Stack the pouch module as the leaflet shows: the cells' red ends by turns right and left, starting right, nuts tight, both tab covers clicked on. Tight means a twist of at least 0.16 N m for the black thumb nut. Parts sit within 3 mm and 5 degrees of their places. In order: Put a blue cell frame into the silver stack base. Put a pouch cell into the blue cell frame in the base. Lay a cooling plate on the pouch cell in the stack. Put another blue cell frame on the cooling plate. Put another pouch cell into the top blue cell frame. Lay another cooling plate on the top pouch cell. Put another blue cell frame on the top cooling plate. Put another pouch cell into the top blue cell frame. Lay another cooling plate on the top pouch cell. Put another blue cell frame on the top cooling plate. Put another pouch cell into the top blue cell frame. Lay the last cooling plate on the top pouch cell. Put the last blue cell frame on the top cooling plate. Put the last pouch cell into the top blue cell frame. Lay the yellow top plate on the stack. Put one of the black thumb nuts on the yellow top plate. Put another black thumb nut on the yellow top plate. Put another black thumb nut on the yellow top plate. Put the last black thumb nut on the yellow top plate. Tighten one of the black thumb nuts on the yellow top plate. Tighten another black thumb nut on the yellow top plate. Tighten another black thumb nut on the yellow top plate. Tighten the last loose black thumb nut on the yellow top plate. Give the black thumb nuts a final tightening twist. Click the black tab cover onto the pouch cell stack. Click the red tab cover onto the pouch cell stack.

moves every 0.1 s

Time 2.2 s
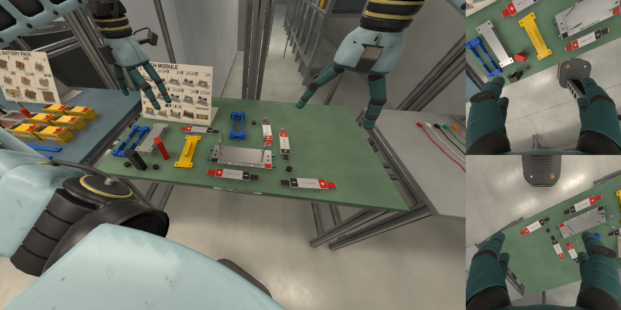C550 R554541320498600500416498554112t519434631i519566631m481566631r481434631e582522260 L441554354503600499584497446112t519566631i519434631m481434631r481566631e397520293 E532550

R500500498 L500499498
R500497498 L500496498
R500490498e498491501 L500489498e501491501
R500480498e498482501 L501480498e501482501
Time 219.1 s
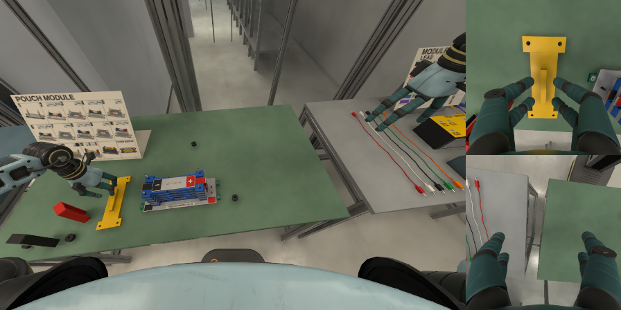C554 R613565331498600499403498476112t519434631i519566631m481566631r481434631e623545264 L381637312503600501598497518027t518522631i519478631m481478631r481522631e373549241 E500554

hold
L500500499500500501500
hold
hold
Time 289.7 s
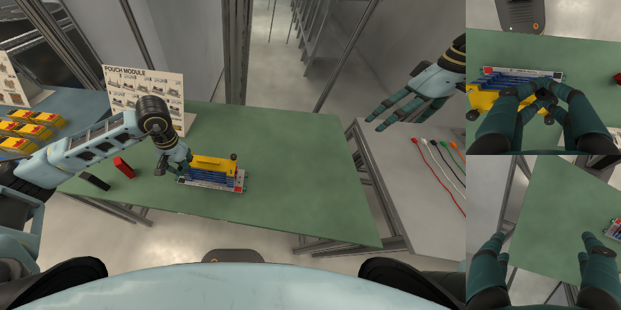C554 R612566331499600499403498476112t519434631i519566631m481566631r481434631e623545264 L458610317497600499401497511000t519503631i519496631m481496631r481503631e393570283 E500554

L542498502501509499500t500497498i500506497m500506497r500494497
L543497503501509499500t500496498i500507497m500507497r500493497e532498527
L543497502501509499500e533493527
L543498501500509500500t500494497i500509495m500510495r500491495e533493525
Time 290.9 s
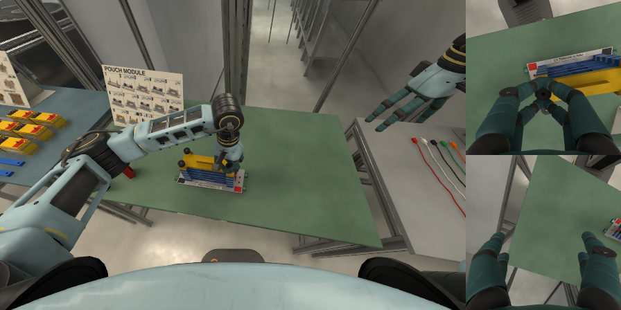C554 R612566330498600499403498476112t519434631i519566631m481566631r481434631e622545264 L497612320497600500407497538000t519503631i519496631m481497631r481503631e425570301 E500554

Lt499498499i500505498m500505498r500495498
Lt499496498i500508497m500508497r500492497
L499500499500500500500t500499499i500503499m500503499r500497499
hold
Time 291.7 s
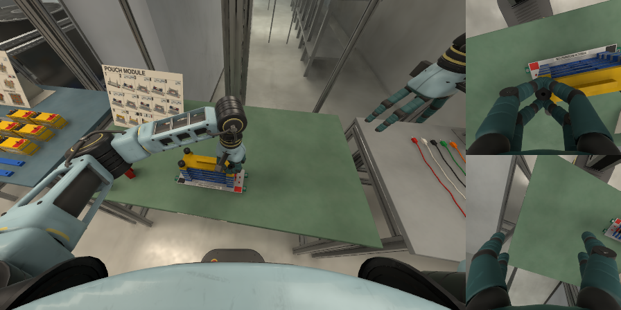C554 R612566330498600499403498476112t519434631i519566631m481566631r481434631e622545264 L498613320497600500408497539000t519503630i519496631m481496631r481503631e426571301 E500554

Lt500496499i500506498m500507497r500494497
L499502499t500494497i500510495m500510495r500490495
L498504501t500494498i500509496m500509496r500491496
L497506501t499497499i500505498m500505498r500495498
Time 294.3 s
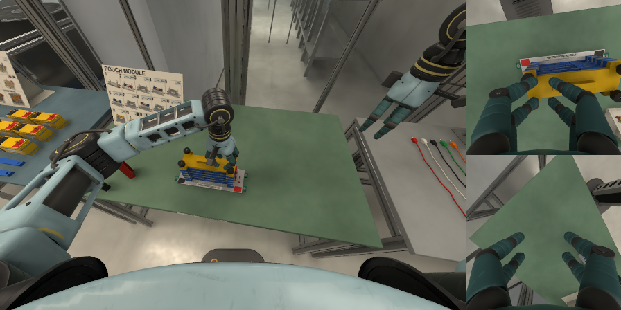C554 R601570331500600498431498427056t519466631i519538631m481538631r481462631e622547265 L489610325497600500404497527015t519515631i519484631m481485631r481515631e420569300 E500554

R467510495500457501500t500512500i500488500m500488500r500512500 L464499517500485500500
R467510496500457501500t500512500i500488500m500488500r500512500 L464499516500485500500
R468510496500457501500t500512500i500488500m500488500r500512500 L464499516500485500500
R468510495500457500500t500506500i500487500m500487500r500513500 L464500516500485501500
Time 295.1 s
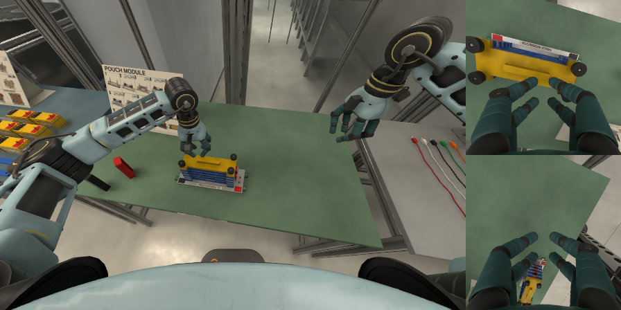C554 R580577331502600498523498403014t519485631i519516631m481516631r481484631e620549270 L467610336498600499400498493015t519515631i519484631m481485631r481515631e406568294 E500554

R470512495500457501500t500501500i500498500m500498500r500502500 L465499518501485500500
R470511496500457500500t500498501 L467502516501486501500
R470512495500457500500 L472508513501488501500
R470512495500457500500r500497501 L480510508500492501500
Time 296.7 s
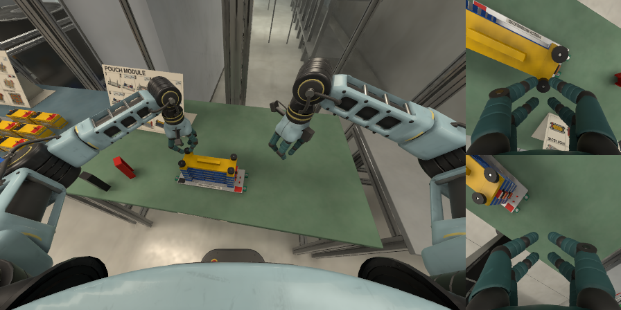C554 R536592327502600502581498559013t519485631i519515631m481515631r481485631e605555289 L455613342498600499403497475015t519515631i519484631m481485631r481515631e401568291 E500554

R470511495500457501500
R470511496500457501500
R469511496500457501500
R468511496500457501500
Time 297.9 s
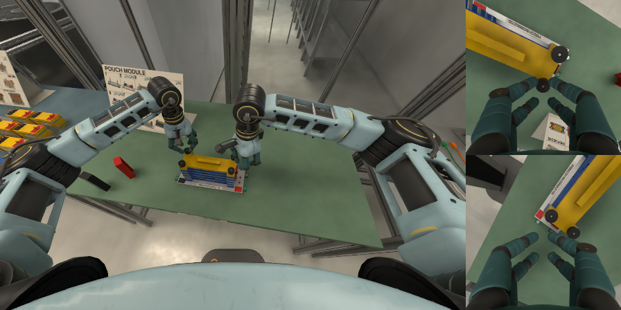C554 R507603320499600500449499586013t519485631i519515631m481515631r481485631e582559302 L456613342498600499403497475015t519515631i519484631m481485631r481515631e402568291 E500554

R472511496501458501500
R475513496501462501500
R480515496501469500500
R487514497500479500500
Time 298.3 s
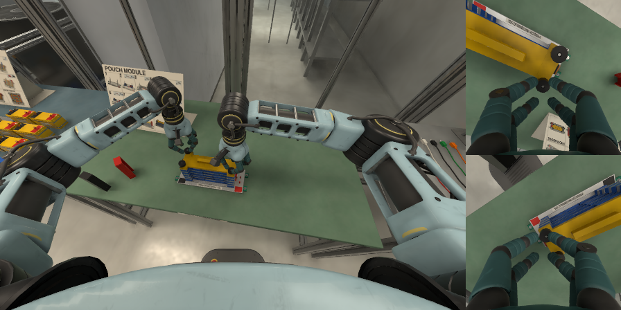C554 R500608318498600500419499558013t519485631i519515631m481515631r481485631e575560304 L456613342498600499403497475015t519515631i519484631m481485631r481515631e402568291 E500554

R494510497500488500500
R498504498
hold
hold
hold
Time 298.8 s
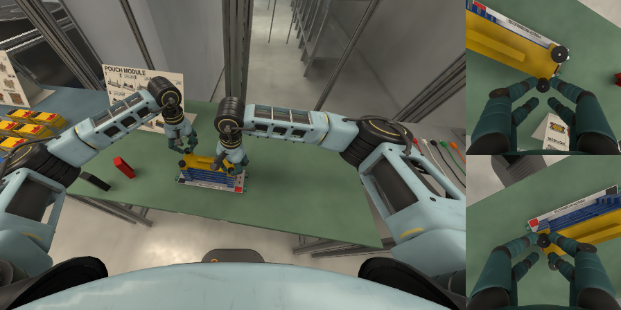C554 R499610318498600500415499552013t519485631i519515631m481515631r481485631e573561304 L456613342498600498403497475015t519515631i519484631m481485631r481515631e402568291 E500554

hold
hold
hold
R501499498
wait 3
R501505499500496501500 L501504498500496500500
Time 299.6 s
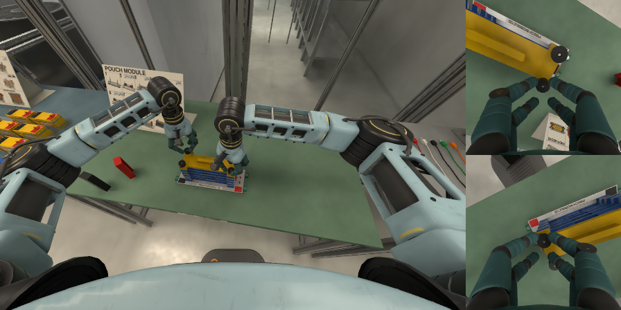C554 R499609318498600500415498552013t519485631i519515631m481515631r481485631e574561304 L456614342498600499403497475015t519515631i519484631m481485631r481515631e402568290 E500554

R500510499500491501500 L501510498500491500500
R500514498500488501500 L501514497500487500500
R500514498501487500500 L501515497501487500500
R500510498501490500500 L501511497501490500500
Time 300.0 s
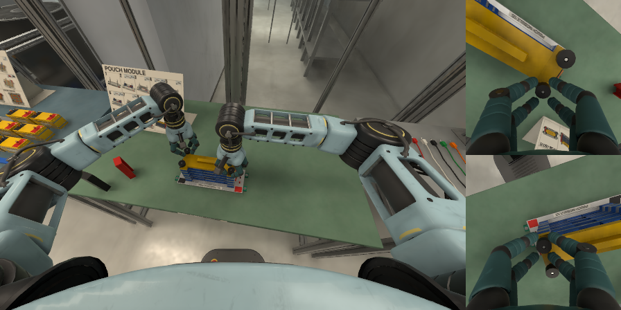C554 R500614318498600500409498541013t519485631i519515631m481515631r481485631e574562303 L456618342498600498407497463015t519515631i519484631m481485631r481515631e402570290 E500554

hold
hold
Rt500505500i500495500m500495500r500505500 Lt500496500i500505500m500504500r500495500
R501500499
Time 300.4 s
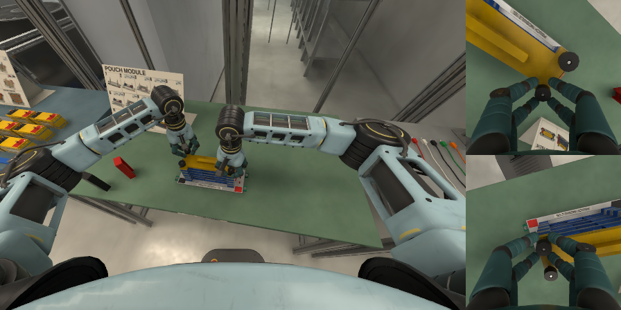C554 R500615318498600500408498538009t519488631i519513631m481513631r481487631e574563303 L456619342498600499409498460011t519513631i519486631m481487631r481513631e401570289 E500554

R501501499t500505500i500495500m500495500r500505500 L501499498t500496500i500505500m500504500
Rt500505500i500495500m500495500r500505500 Lt500496500i500505500m500504500r500495500
R501500499t500505500i500495500m500495500r500505500 Lt500496500i500505500m500504500r500495500
Rt500505500i500495500m500495500r500505500 Lt500496500i500505500m500504500r500495500
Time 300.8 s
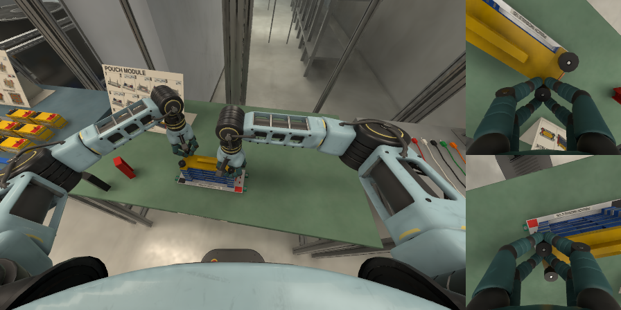C554 R500615318498600500408498538000t519493631i519508631m481508632r481493631e574563303 L456619342498600499409498460000t519509631i519492631m481490631r481509631e401570289 E500554

Rt500502499i500496498m500496498r500504498 Lt500495500i500505500m500499500r500495500
Rt500506497i500489495m500489495r500510496 Lt500499500i500503499m500503499r500497499
Rt500510495i500484492m500484492r500515493 Lt500496498i500508496m500508496r500492496
Rt500507497i500489495m500489495r500510496 Lt500493495i500514492m500515493r500486492
Ri500490496m500492497r500507497 Lt500491495i500516491m500516492r500484491
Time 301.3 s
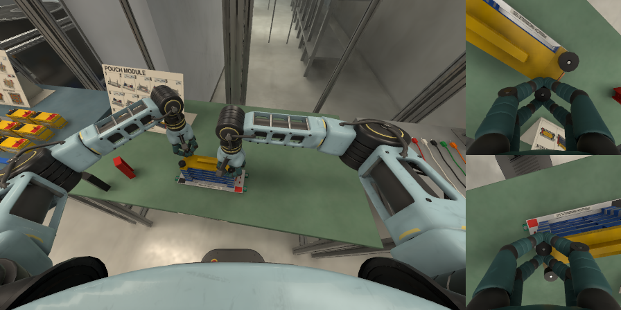C554 R500615318498600500408498538000t519495631i519506631m481504630r481497630e574563303 L456619341498600499409498460000t519507630i519495631m481492630r481505630e401570289 E500554

Rt500507497i500489495m500491496r500508496
Rt500508497i500487494m500489495r500510495 Lt500494497i500510495m500511495r500490495
Lt500493497i500512494m500513494r500488494
Lt500491496i500514493m500514493r500487493
R501499497t500508496 Lt500490496i500515492m500516492r500485492
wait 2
Rt500509496i500485493m500487493r500511494
Rt500510495i500483492m500486492r500512493
Rt500511494i500482490m500484491r500514492
hold
R500499497500513500500t500511495 L501499498500513500500
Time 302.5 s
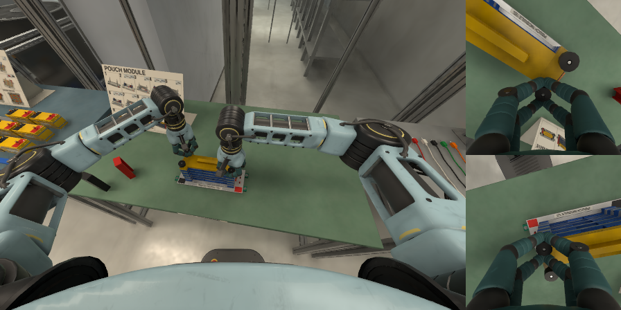C555 R500615317498600500408498538000t519495630i519506631m481504631r481497630e574563303 L456619341498600499409498460000t519506630i519495630m481493630r481504630e401570289 E500554

R500499497500537500500 L501499497500537500500
R500499498500559500500i500484492 L501499497500559500500
R501499498500572500500 L501499498500572500500
R501499498500577500500i500485492 L502499497500577500500
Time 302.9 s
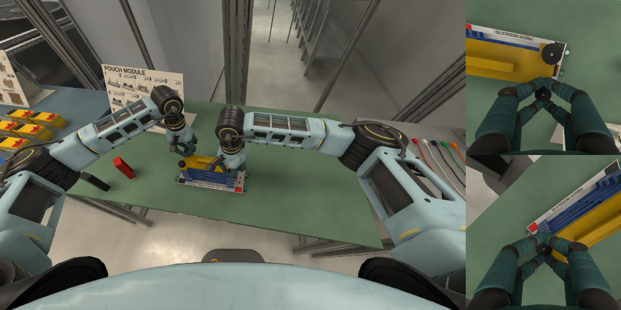C555 R498615317498600501439498579000t519497630i519503630m481505631r481498629e574564302 L455619341498600500401498511000t519506630i519495630m481497629r481503630e401569289 E500554

R501500498500578501500 L502499498500578500500m500512494
R501500498501579500500 L501499498500579500500
R501499498501579500500 L501499498500579500500
R501499498500579500500i500485492e497513497 L501499498501579500500
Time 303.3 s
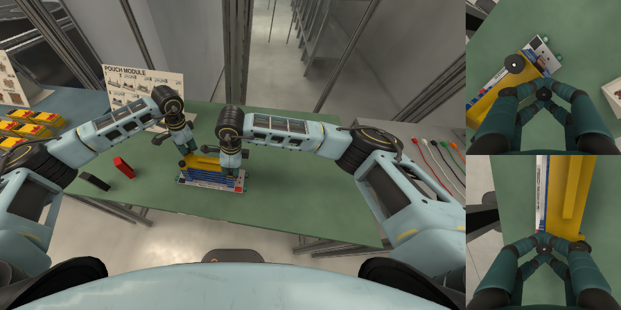C554 R496615319500600502523498597000t519497630i519503630m481506632r481498629e573567302 L455619343499600501445498584000t519506630i519495630m481497629r481505630e401567290 E500554

R502499499500578500500 L501499498501579500500
R502500499500579500500 L501499498501579500500
R502500499501579500500 L501499499500579500500
R502500499501579500500 L501500499500579500500
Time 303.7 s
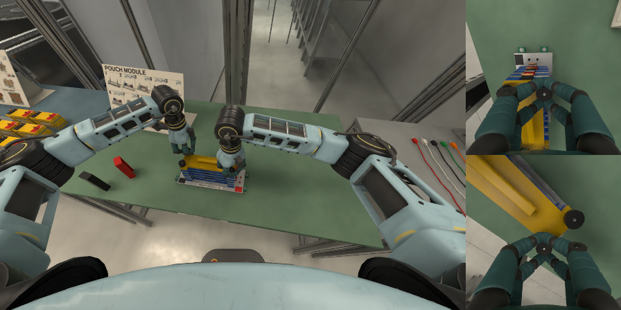C554 R496615322502600501590498544000t519496631i519503630m481507632r481497630e573571301 L455619344501600502531498595000t519506630i519495630m481496630r481506631e401565290 E500554

R502500499500578500500 L502500499500579500500
R502500498500578500500e498506498 L502500499501579500500
R502500498500579500500 L502499499501579500500
R502500498500579500500e499502499 L502499499500579500500
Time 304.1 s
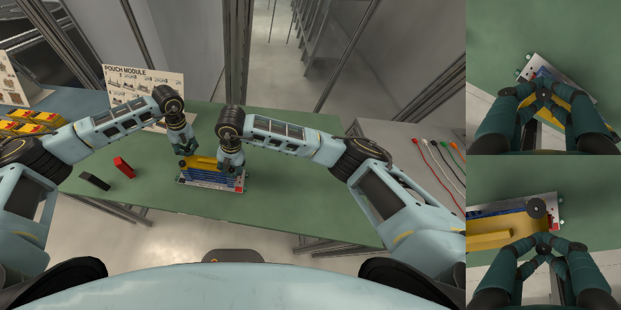C554 R499615324502600500591498458000t519494631i519504631m481507632r481497630e572574300 L456619345502600501593497536000t519506630i519495631m481496630r481506631e401563291 E500554

R502500498500579500500e499501500 L502499498500578500500
R502500498500578500500 L502499498500578500500
R502500498500578500500e500498501 L502499498500579500500
R501500497500579500500 L502499498500579500500
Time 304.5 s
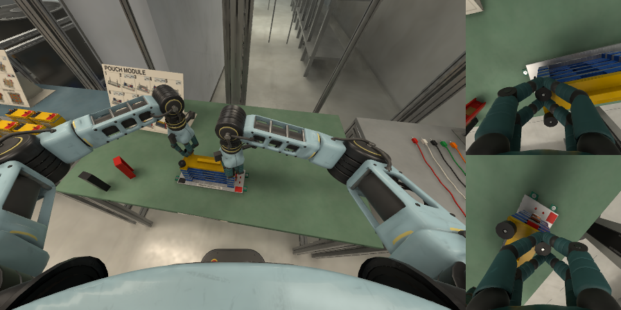C554 R501615323501600498525498403000t519494631i519504631m481507632r481497630e572574300 L457619344502600499587498451000t519506630i519495631m481496630r481506631e400562291 E500554

R501500497500579500500 L501499498500579500500
R501500497500579500500e499500500 L501499497500579500500
R501499498500579500500 L501499498500579500500
R502499499500579500500 L502499498500579500500
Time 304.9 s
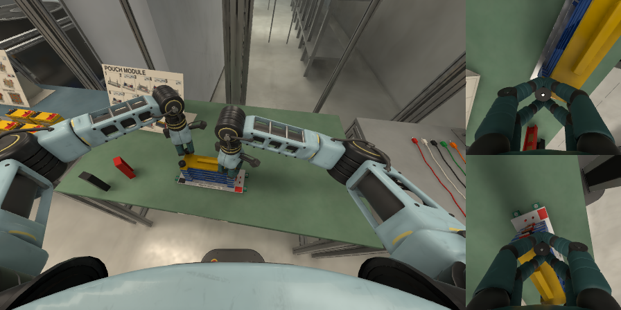C554 R502615320499600498440498420000t519494631i519505631m481507632r481497630e572575300 L458619343501600498516498401000t519506630i519495631m481496630r481506631e400560291 E500554

R503500499500579500500 L502499498500578500500
R503500498500565500500t500511495i500485492m500483491r500512494 L502499498500565500500t500493496i500514492m500511494r500485492
R503500498500542500500t500503497i500495496m500492495r500503498 L501499499500542500500t500499499i500505497m500503498r500494497
Rt500495499i500505499m500503498r500493501 L501500499t500506501i500495500m500494501r500504500
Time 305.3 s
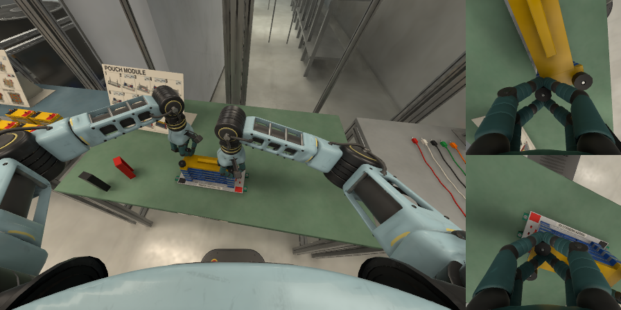C555 R501615318498600499402498482000t519494631i519505631m481508632r481497629e571578298 L457619342499600498444498417000t519506630i519494630m481495630r481506631e400560291 E500554

Rt500492500i500509500m500506499r500489502 Lt500508501i500492500m500491501r500508500
Li500492501
R501500498r500490502 Lm500494501
Rr500492501 L501499499r500502500
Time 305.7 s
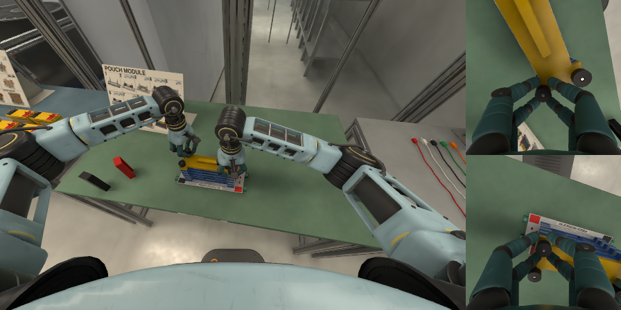C554 R501615318498600499401498488011t519487631i519513631m481513631r481488631e571578298 L457619342499600498439498420011t519514631i519487631m481487631r481513631e400560291 E500554

Rr500495500 Li500499500
Rr500500499
Rr500502500
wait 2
Rr500501500
hold
R501500500
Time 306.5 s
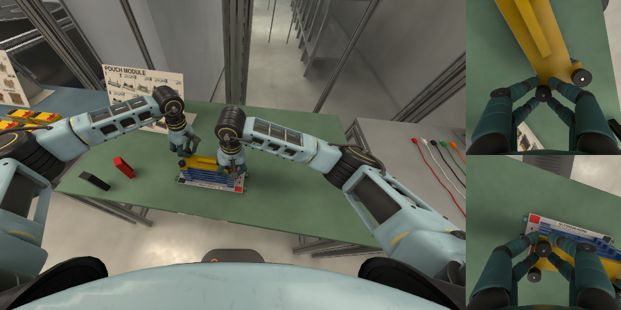C554 R501615318498600499401498488012t519486631i519514631m481514631r481486631e571578298 L457619342499600498440498420012t519514631i519486631m481486631r481514631e400560291 E500554

hold
hold
hold
R501499499500476500500 L501499499500476500500
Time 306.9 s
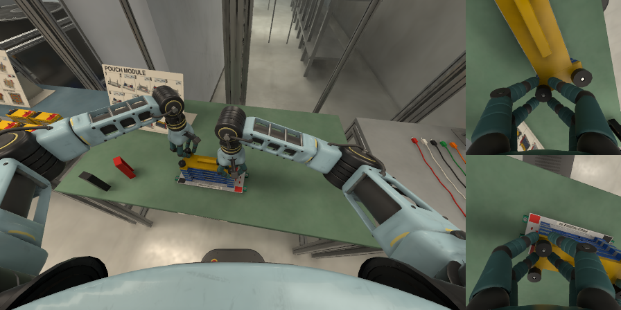C554 R501615318498600499401498488012t519486631i519514631m481514631r481486631e571578298 L457619342499600498440498420012t519514631i519486631m481486631r481514631e400560291 E500554

R500500499500451500500 L501499499500451500500
R500500499500432500500 L501499499500432500500e502499502
R500499499500426500500 L501499499500425500500
R501499499500424500500 L501499499500423500500
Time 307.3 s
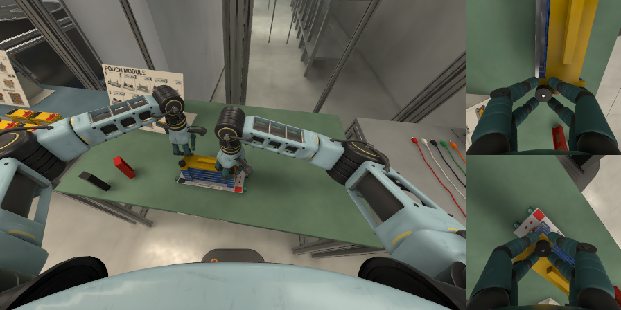C554 R502615320499600498427498432012t519486631i519514631m481514631r481486631e572575300 L458619343500600497498497400012t519514631i519486631m481486631r481514631e400560292 E500554

R501499499500423500500 L500499498500422500500
R501499499499422500500 L500499498500422500500
R500499499500422500500 L500499499500422500500
R500500499500422500500 L500500498500422500500
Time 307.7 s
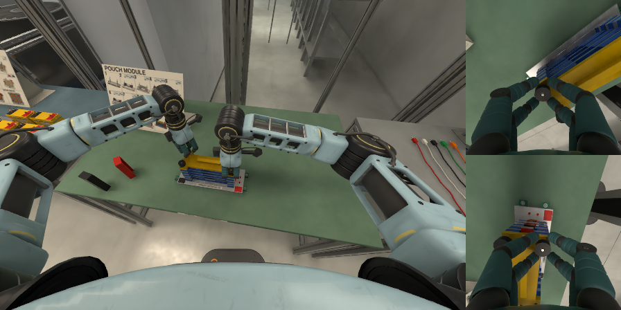C554 R501615323501600498505498400012t519486631i519514631m481514631r481486631e572570302 L457619344502600498576497435012t519514631i519486631m481486631r481514631e400561291 E500554

R500500499500423500500 L501500498500422500500
R501500499500423500500 L501500498500422501500
R501499498500423500500 L501499498500422501500
R501499498500422500500 L501499498500421501500
